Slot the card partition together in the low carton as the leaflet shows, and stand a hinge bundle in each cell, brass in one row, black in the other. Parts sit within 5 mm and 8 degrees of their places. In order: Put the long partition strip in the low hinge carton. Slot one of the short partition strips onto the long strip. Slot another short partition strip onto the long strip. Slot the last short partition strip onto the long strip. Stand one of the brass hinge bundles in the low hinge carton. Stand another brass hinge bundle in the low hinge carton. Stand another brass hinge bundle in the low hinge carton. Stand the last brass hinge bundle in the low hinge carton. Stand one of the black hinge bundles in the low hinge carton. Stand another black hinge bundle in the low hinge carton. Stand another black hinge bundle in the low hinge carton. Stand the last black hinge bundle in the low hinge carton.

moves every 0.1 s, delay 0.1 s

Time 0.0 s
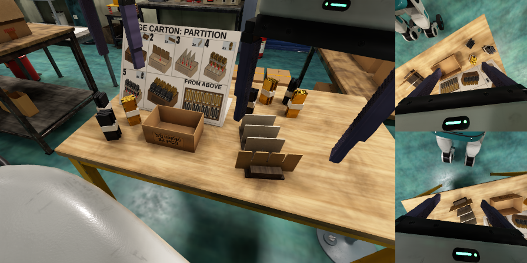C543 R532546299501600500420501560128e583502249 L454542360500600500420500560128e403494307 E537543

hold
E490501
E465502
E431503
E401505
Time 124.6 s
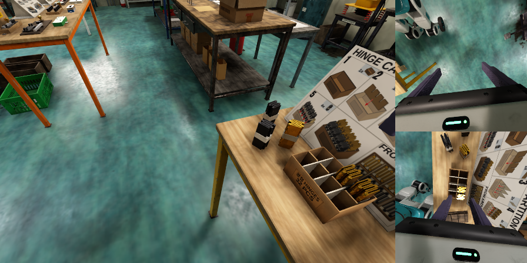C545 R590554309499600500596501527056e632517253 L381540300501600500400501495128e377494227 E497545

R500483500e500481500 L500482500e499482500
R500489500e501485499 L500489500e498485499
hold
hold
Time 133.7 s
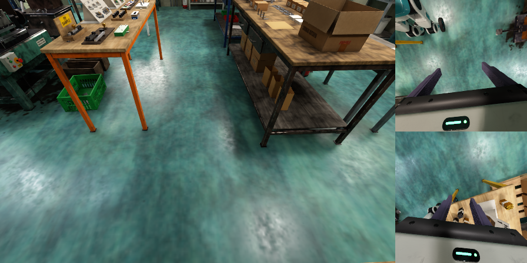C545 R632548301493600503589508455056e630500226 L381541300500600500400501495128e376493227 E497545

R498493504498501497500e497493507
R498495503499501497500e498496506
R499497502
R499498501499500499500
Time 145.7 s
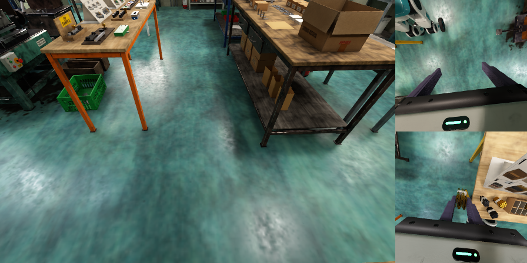C545 R624558298500600500504500400032e621487222 L381541300500600500400500495128e376493227 E497545

R475521520500501500500
R478519517
R481515513
R486510510
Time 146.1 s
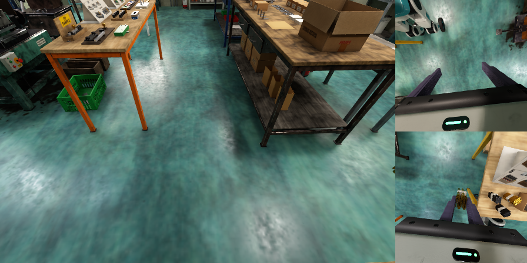C545 R614568306500600500502500400032e621487232 L381541300500600500400500495128e376493227 E497545

R490505507
R495501503
R498499501
hold
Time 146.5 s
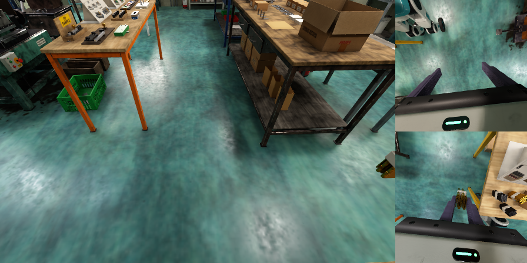C545 R610571309500600500502500400032e621487236 L381541300500600500400500495128e376493227 E497545

hold
B499500500
B495500500
B487500500
R500497498 B477500500
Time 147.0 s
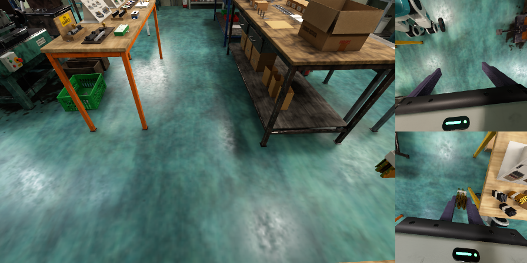C545 R610571309500600500502500400032e621487237 L381541300501600500400501495128e376493227 E497545

B467500500
B459500500
B452500500
B446500500
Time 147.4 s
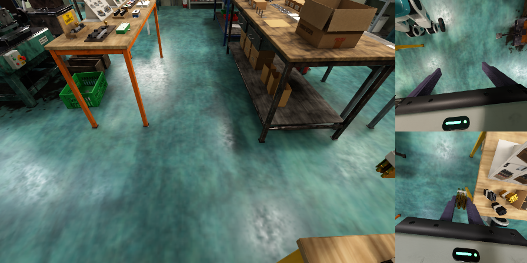C545 R610571309500600500502500400032e620487239 L381541300501600500400501495128e376493230 E497545

B441500500
B436500500
B433500500
B432500500
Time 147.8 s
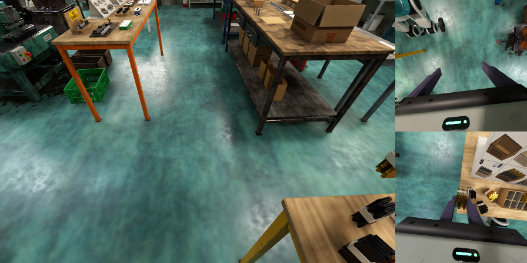C545 R610571309500600500502500400032e620487240 L381541300501600500400501495128e376493231 E497545

B432500500
B433500500
B436500501
B440500501
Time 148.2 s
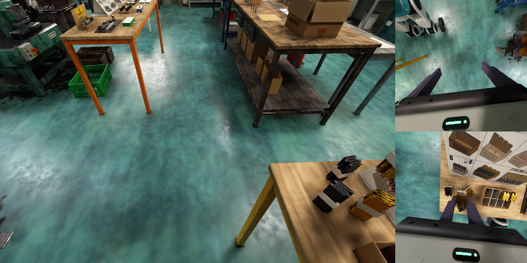C545 R610571309500600500502500400032e620487240 L381541300501600500400501495128e376493231 E497545

B445500500
B451500500
B458500500
B466500500
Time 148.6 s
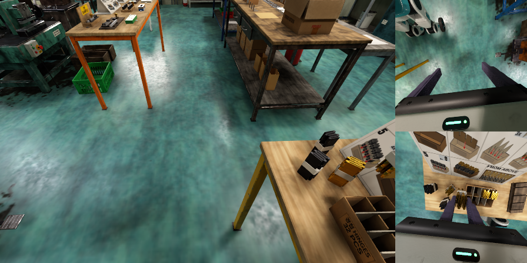C545 R610571309500600501502501400032e620487239 L381541300500600500400501495128e376493230 E497545

B475500500
B484500500
hold
hold
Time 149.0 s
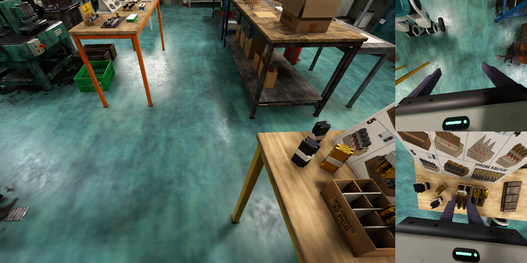C545 R610571309500600501502501400032e621487237 L381541300500600500400501495128e376493228 E497545

hold
hold
hold
E499500
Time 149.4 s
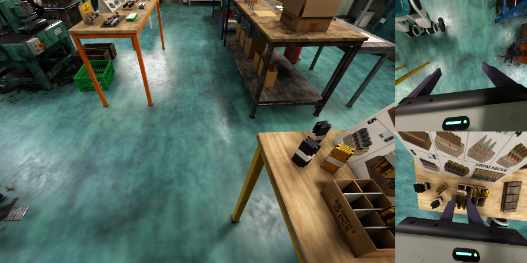C545 R610571309500600500502500400032e621487236 L381541300501600500400501495128e376493227 E497545

E486500
E461500
E429501
E397502
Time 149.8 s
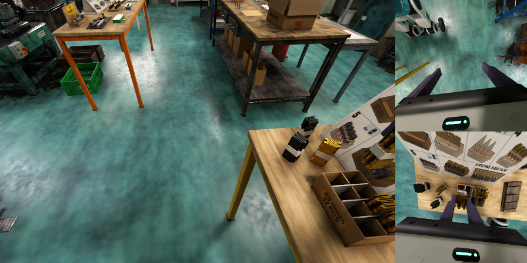C545 R603571319500600500512500401032e620487247 L375541289501600500401501485128e377493216 E492545

E372502
E357502
E355502
E365502
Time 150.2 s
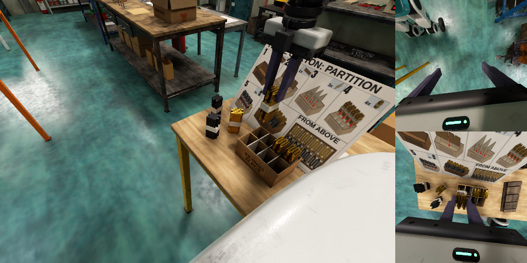C546 R541571359500600500562500421032e593486307 L363541215500600500423501436128e403493153 E460546

E386502
E416501
hold
hold
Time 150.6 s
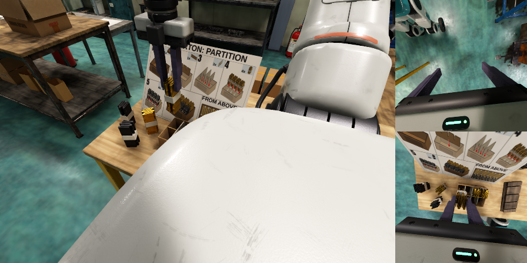C546 R477571363500600500591500459032e547486341 L386541153500600501462501408128e449493117 E433546

hold
hold
hold
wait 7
R500503500
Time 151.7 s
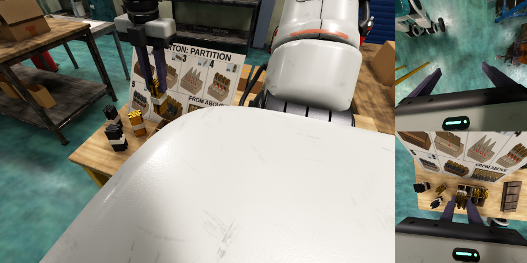C546 R471571362500600500593500463032e542486343 L389541148500600501466501406128e454493114 E430546

R500508500
R500514499
R500517500
R500519500
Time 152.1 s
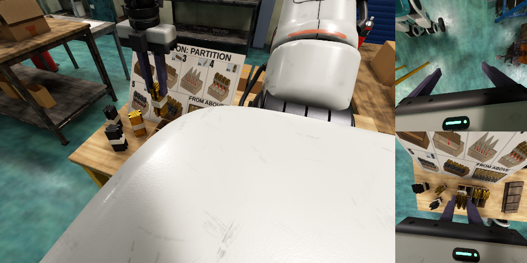C546 R471576362500600500593500463032e541488345 L389541148500600501466501406128e454493114 E430546

R501518500
R501514500
R500510500
hold
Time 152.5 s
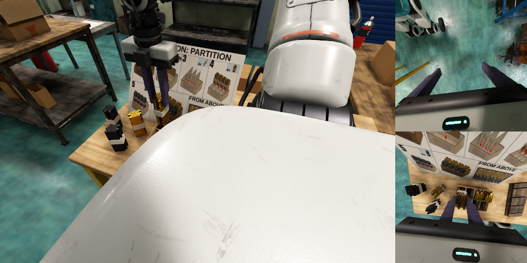C546 R472583362500600500593500463032e540490346 L389541148500600501466501406128e454493114 E430546

hold
R500497499
hold
hold
R500498500
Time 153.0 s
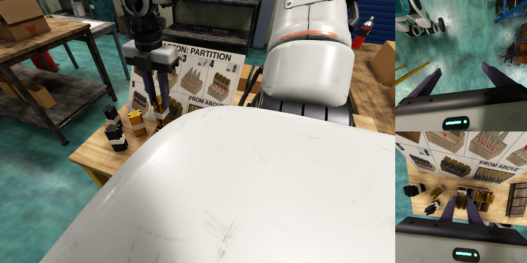C546 R471585362500600500593500463032e540490347 L389541148500600501466501406128e454493114 E430546

hold
hold
R499498500
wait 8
R501498499
R501499499
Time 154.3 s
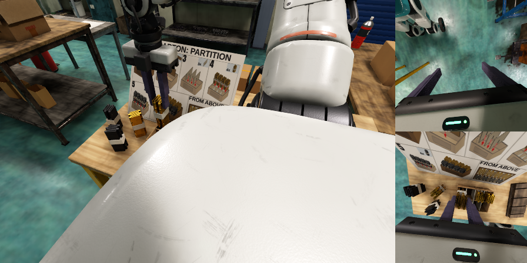C546 R471585362500600500593500463032e539490347 L389541148500600501466501406128e454493114 E430546

hold
R500499499
hold
hold
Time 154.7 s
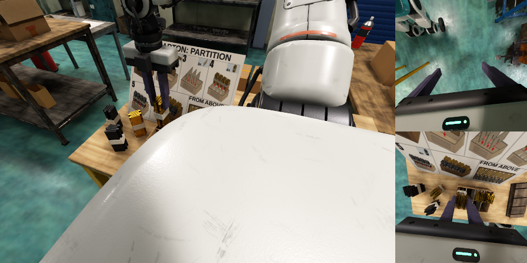C546 R471586362500600500593500463032e540490347 L389541148500600501466501406128e454493114 E430546

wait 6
R500499500
hold
R500499500
R500499500
R500500499
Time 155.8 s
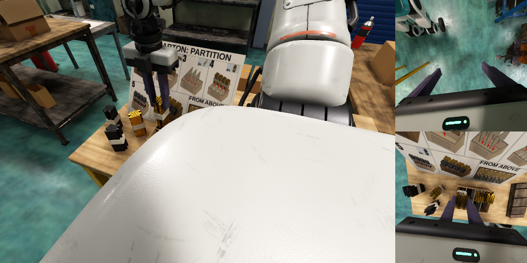C546 R471586362500600500593500463032e539490347 L389541148500600501466501406128e454493114 E430546

R501500499
R500501499
R500501500
R500501500
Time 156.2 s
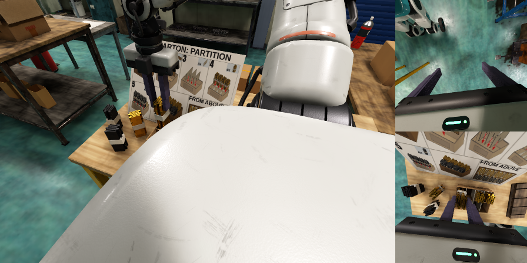C546 R471587362499600500593500463032e539491347 L389541148500600501466501406128e454493114 E430546

R500500500
hold
hold
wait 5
R500500500
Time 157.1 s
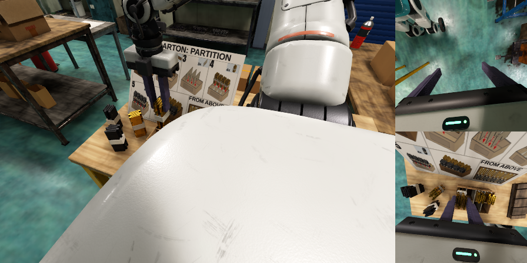C546 R471588362500600500593500463032e539491347 L389541148500600501466501406128e454493114 E430546

R500502500
R501503500
R501504500
R500506499
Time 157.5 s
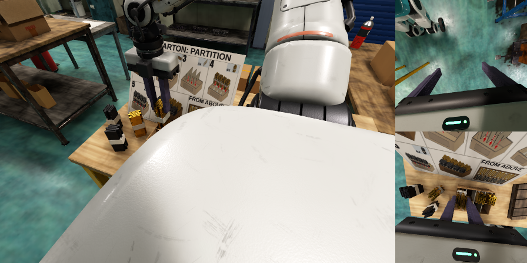C546 R472590362500600500593500463032e539491348 L389541148500600501466501406128e454493114 E430546

R500508499
R500508500
R499508500
R499508500
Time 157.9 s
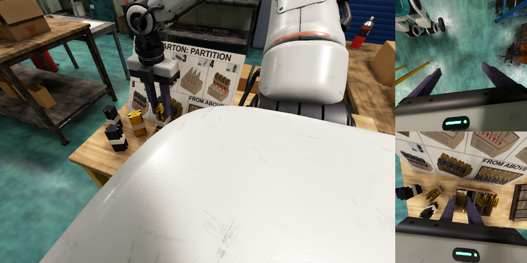C546 R472594362500600500593500463032e538493349 L389541148500600501466501406128e454493114 E430546

R500508499
R500508499
R500508500
R501509500
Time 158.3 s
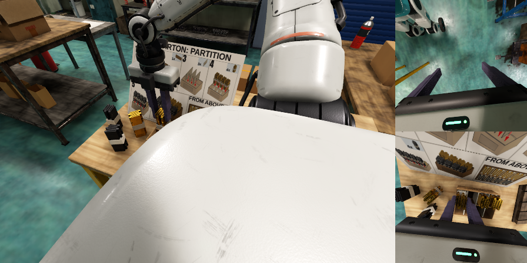C546 R471599362500600500593500463032e536494350 L389541148500600501466501406128e454493114 E430546

R501509499
R500507499
R500505500
R499502500
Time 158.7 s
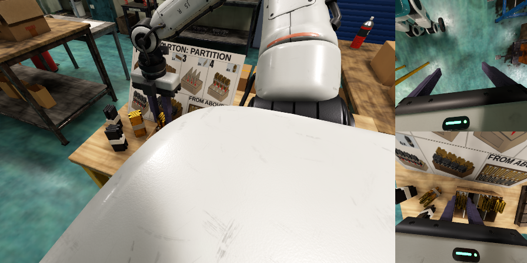C546 R471603362500600500593500463032e534496351 L389541148500600501466501406128e454493114 E430546

R500501500
R500500500
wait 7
R500500499500500500514
R500500499500500500512
hold
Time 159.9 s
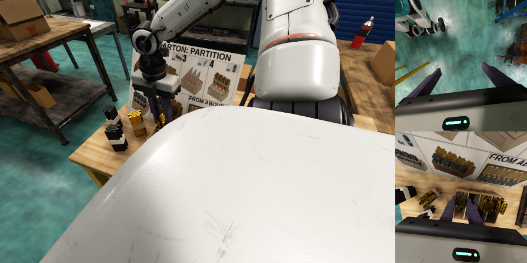C546 R471604362499600500593501463032e534496352 L389541148500600501466501406128e454493115 E430546

hold
hold
hold
hold
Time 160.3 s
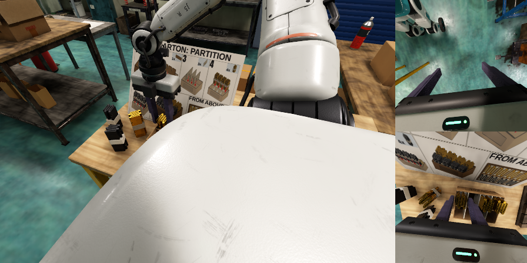C546 R471604362499600500593501463044e534496352 L389541148500600501466501406128e454493115 E430546

hold
R500497501
R500493501
R501489500
R501486499
R500482499
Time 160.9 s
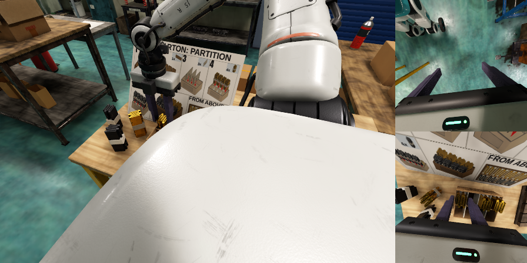C546 R471602362499600500593501463044e535495351 L389541148500600501466501406128e454493115 E430546

R499480499
R497479500500495500500
R493480501500489500506
R488485503500486500500
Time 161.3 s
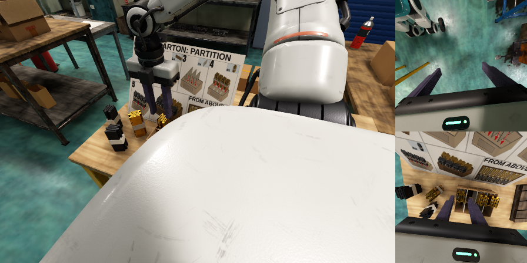C546 R471593362499600500594501466044e537493349 L389541148500600501466501406128e454493115 E430546

R483490505500484499511
R480495506500483499500
R478498506500483500505
R479500506500483501500
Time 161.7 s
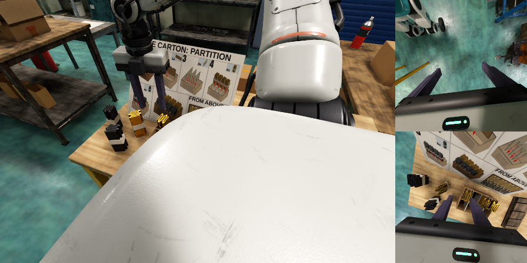C546 R464588364500600500599500489055e532493350 L389541148500600501466501406128e454493115 E430546

R480500507500483501500
R480500507500483501500
R479501507500483500500
R480503506500484500500
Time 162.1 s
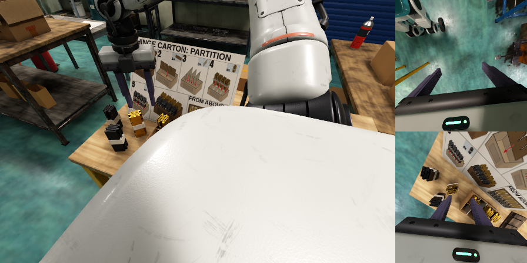C546 R455588367500600500599500515059e524496352 L389541148500600501466500406128e454493115 E430546

R481506505500484501500
R487509504500486501500
R493511503501490501500
R497510502501495501500
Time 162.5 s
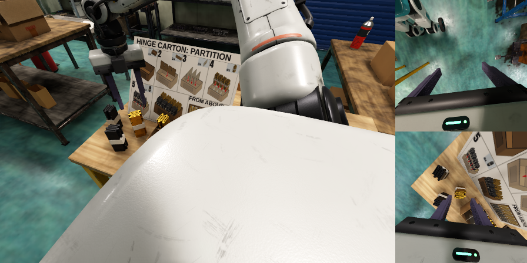C546 R447591369500600499593500538059e516498353 L389541148500600501466501406128e454493115 E430546

R499508500
hold
hold
hold
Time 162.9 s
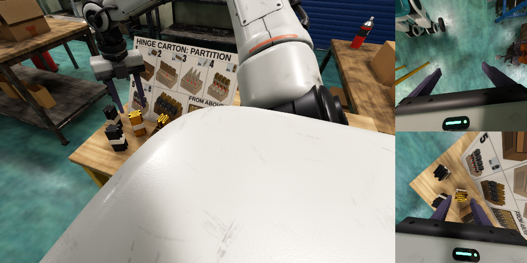C546 R446594369500600500591500542059e515499353 L389541148500600501466501406128e454493115 E430546

hold
R500501500
hold
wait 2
R500503500
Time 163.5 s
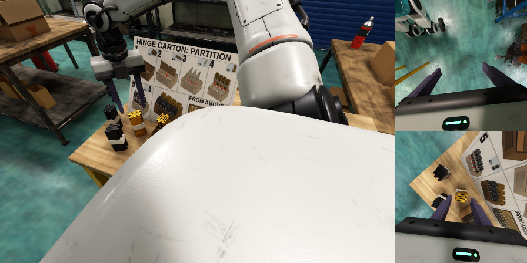C546 R446594369499600500591501542059e515499353 L389541148500600501466501406128e454493115 E430546

R500508501
R500513501
R500515501500501500497
R500516501500501500497
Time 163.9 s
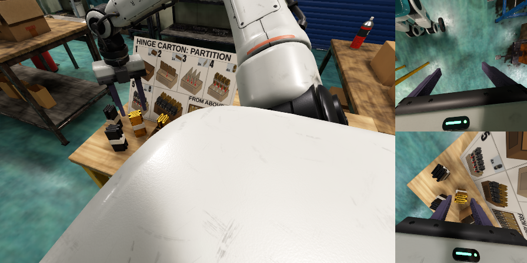C546 R446598369500600500591500542059e514500353 L389541148500600501466501406128e454493115 E430546

R500516500
R499513500
R499509500
R500504500
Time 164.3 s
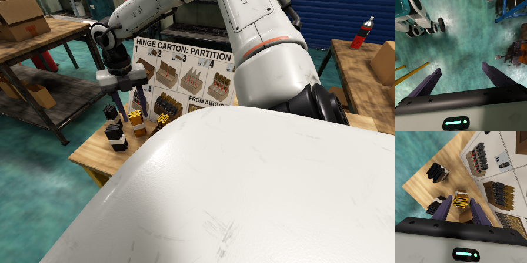C546 R446605369500600500591500541056e512503354 L389541148500600501466501406128e454493115 E430546

hold
R500500500
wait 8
R500500500500500500460
R500500500500500500460
R500500500500500500460
hold
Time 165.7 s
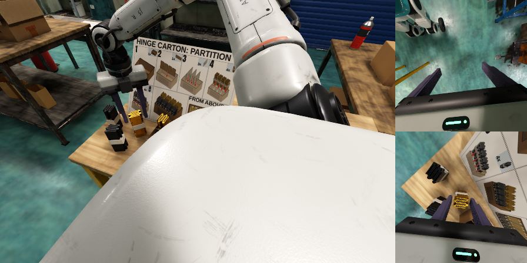C546 R446605369500600500591500541056e511503354 L389541148500600501466501406128e454493115 E430546

hold
R500500500500500500490
R500500500500500500490
R500500500500500500490
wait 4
R500494500
R500488500
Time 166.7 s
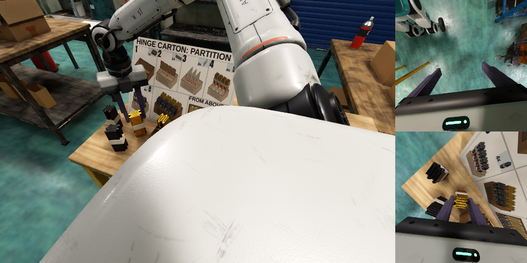C546 R446605369500600500591500541044e511503354 L389541148500600501466501406128e454493115 E430546

R499479500
R500472499
R500463500e511492498
R500459500e511491497
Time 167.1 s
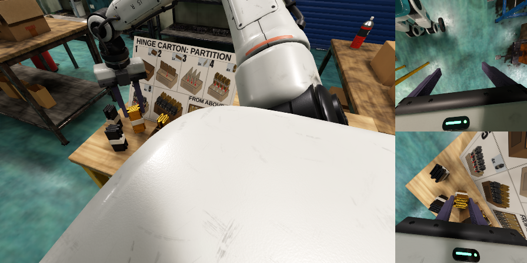C546 R446598369500600500591500541044e514500353 L390541148500600501466501406128e454493114 E430546

R500458500500498500500e509489495
R501459499500494500500e507488494
R503461498500489500500
R508464496500485500500
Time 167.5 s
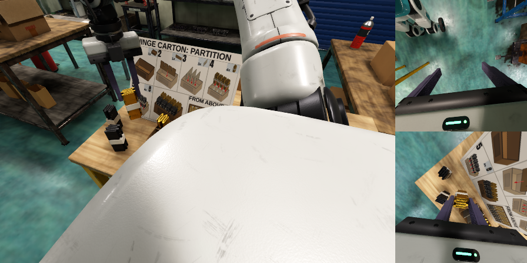C546 R447581369500600500589500545044e518496351 L390541148500600501466501406128e454493114 E430546

R519474493500483500500
R530486490500483500500
R536494488500483500500
R537497488500483500500
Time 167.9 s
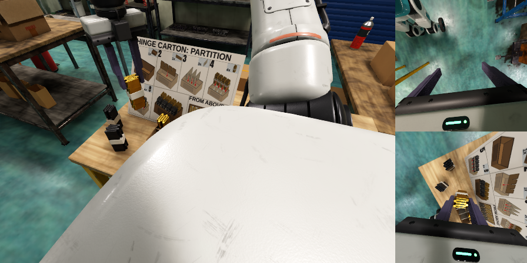C546 R455570366500600500576500565044e529495351 L390541148500600501466501406128e455493115 E430546

R536498487499483500500
R536498488499483499500
R535499489500483499500
R532502491500484499500e530523499
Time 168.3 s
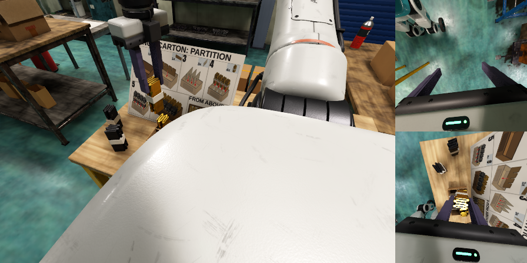C546 R470569361499600500556501583044e546505354 L389541148500600501466501406128e454493114 E430546

R522510493499488499500e521511496
R512518497499492499500e512505497
R505519499500496499500e505505500
R502515500
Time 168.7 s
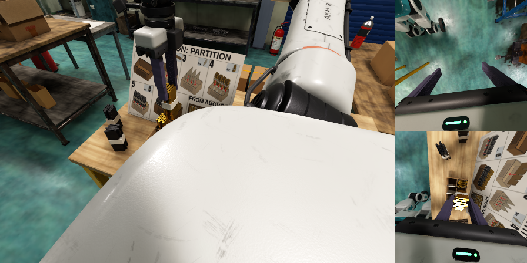C546 R480574358499600499539501592044e556512353 L389541148500600501466501406128e454493115 E430546

R501511499
R500508499
R499507499
R499507499
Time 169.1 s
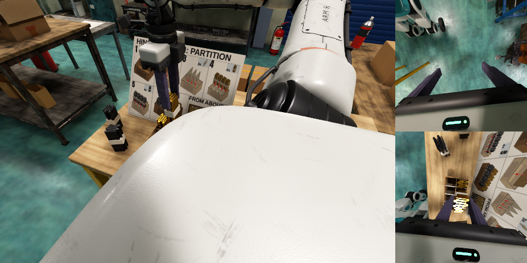C546 R480580358500600500538501592044e556514353 L389541148500600501466501406128e454493114 E430546

R500506499
R500505500
R500503500
R500501500
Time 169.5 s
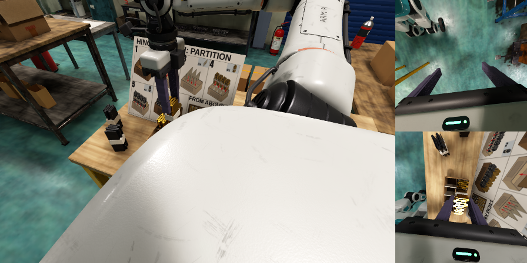C546 R480584358500600500538501592044e556514354 L389541148500600501466501406128e454493114 E430546

hold
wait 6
R501499500
R501500500
R500501499
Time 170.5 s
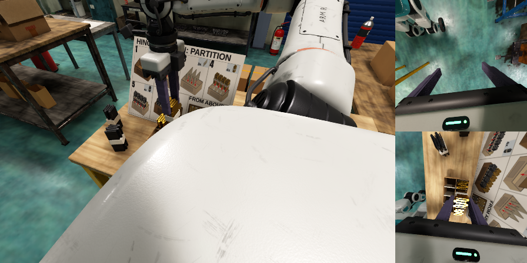C546 R480585358500600499538501592044e556514354 L389541148500600501466501406128e454493114 E430546

R500501499
R500501500
R500500500
R500500499
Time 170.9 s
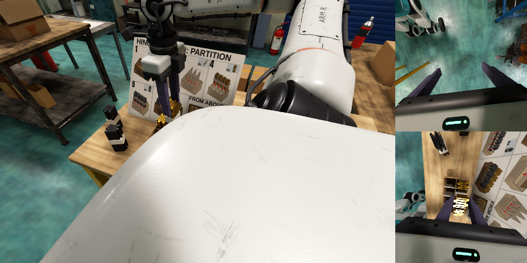C546 R480586358500600499538501592044e556515354 L389541148500600501466501406128e454493114 E430546

R500500499
R500500500
R500500500
hold
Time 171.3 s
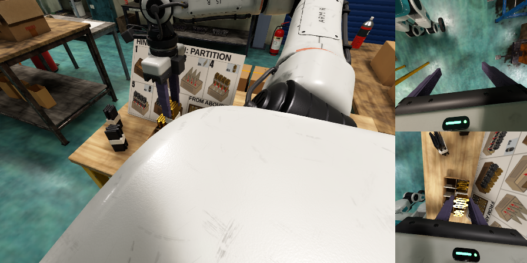C546 R480587358500600499538501592044e556515354 L389541148500600501466501406128e454493114 E430546

R500500499
hold
R500500500
hold
